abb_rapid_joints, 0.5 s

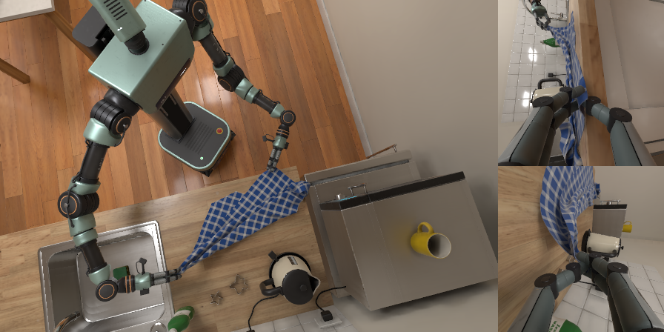R joints 3 74 55 145 -72 -96, 515 -609 140, 71 59 -38, 23 31 92, 0, tips 0 3 143, 12 2 146, -12 6 147. L joints 28 -6 60 74 -75 -89, 611 -41 10, 21 -96 -19, -4 18 -98, 0, tips 0 4 145, 12 -3 146, -12 -4 147. Torso joints 724. Camera 627 -266 1225, -9 14 -99, 85 52 0
T_ROB_R: MoveAbsJ [2.6,74.2,54.6,144.5,-72.4,-95.8], vmax, fine, tool0;
T_ROB_R: g_MoveTo 0.0;
T_ROB_R: Set_thumb [0.0,3.3,142.6];
T_ROB_R: Set_index [11.5,1.7,146.2];
T_ROB_R: Set_middle [-11.5,5.6,147.4];
T_ROB_L: MoveAbsJ [27.9,-5.9,60.1,74.1,-74.7,-89.1], vmax, fine, tool0;
T_ROB_L: g_MoveTo 0.0;
T_ROB_L: Set_thumb [0.0,4.3,145.3];
T_ROB_L: Set_index [11.5,-2.8,146.0];
T_ROB_L: Set_middle [-11.5,-4.2,147.3];
Set_torso [723.5];

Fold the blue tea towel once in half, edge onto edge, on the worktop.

T_ROB_R: MoveAbsJ [2.0,74.4,54.7,145.1,-72.1,-96.1], vmax, fine, tool0;
T_ROB_R: Set_thumb [0.0,30.1,122.0];
T_ROB_R: Set_index [11.5,-23.7,129.8];
T_ROB_R: Set_middle [-11.5,-22.7,129.9];
T_ROB_L: MoveAbsJ [27.9,-5.9,60.1,74.2,-74.7,-89.2], vmax, fine, tool0;
T_ROB_L: Set_thumb [0.0,-28.6,121.4];
T_ROB_L: Set_index [11.5,22.4,130.2];
T_ROB_L: Set_middle [-11.5,24.2,129.9];
Set_torso [771.3];
